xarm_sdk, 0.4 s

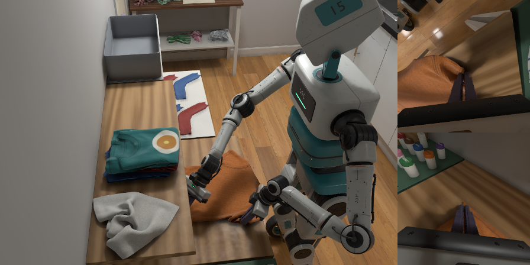R 639 140 779, 60 41 -69, 56 -83 0, 4. L 369 188 778, 35 -15 -92, 42 91 1, 7. Base. Camera 683 1021 2006, -11 -74 -66, -99 15 0
right.set_servo_cartesian([638.7, 140.0, 778.9, -179.7, -46.4, 33.9])
right.set_gripper_position(30)
left.set_servo_cartesian([369.2, 187.8, 778.0, 179.1, 22.6, 154.7])
left.set_gripper_position(43)
base.move(0.0, 0.0, 0.0)

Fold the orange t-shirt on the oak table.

right.set_servo_cartesian([639.9, 135.7, 779.5, -179.0, -45.9, 32.6])
right.set_gripper_position(41)
left.set_servo_cartesian([366.2, 189.4, 783.2, 179.4, 22.0, 156.5])
left.set_gripper_position(50)
base.move(-0.1, 0.0, 0.0)
